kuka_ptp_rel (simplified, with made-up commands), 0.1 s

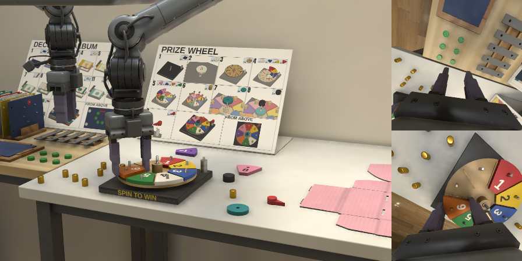R joints 77 -8 -123 104 -63 -20 -24, 229 44 50, 0 0 -100, 70 -71 0, 57. L joints 88 59 -120 113 -61 -13 60, 379 322 109, 0 0 -100, 99 17 0, 38. Torso joints 597. Base. Camera -765 -542 421, 89 39 -24, 40 -92 -1

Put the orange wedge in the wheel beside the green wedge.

R: PTP_REL {A1 -0.21, A2 0.03, A3 -0.24, A4 -0.21, A5 0.24, A6 -0.15, A7 -0.22}
R: GRIP(46.8)
